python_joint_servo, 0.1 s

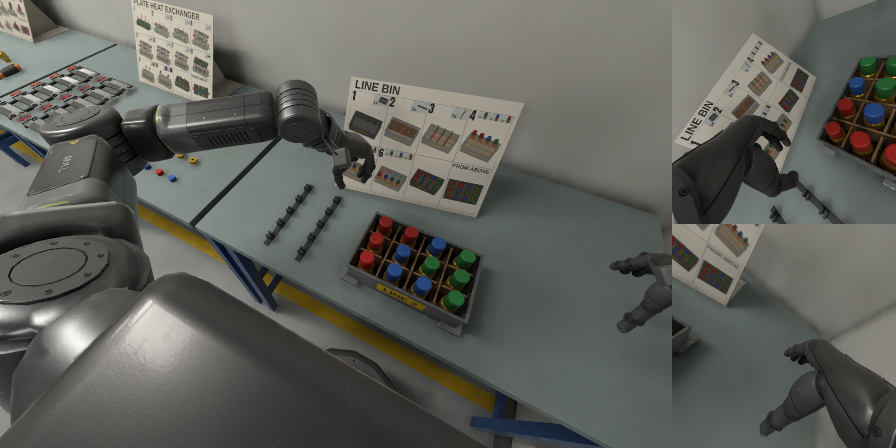R joints 63 79 -72 123 -127 60 -128, 425 -331 1026, 0 0 -100, 100 1 0, 96, tips 15 -12 123, 21 106 124, 4 106 125, -13 107 122, -28 104 102. L joints 64 61 -69 119 62 -61 29, 443 198 1032, 0 0 -100, -86 50 0, 38, tips 15 -20 124, 24 -73 125, 6 -74 125, -10 -40 66, -21 -39 59. Torso joints 396. Base. Head 28 56. Camera 54 33 1476, 49 26 -83, 47 -88 0
right.servo_j([1.106, 1.371, -1.254, 2.139, -2.211, 1.053, -2.242])
right.gripper.move(0.096)
right.move_thumb(0.015, -0.012, 0.123)
right.move_index(0.021, 0.106, 0.124)
right.move_middle(0.004, 0.106, 0.125)
right.move_ring(-0.013, 0.107, 0.122)
right.move_little(-0.028, 0.104, 0.102)
left.servo_j([1.125, 1.065, -1.205, 2.074, 1.081, -1.065, 0.501])
left.gripper.move(0.038)
left.move_thumb(0.015, -0.020, 0.124)
left.move_index(0.024, -0.073, 0.125)
left.move_middle(0.006, -0.074, 0.125)
left.move_ring(-0.010, -0.040, 0.066)
left.move_little(-0.021, -0.039, 0.059)
torso.move(0.396)
base.move(0.000, 0.000, 0.000)
head.move(0.488, 0.976)

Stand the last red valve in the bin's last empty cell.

finish()
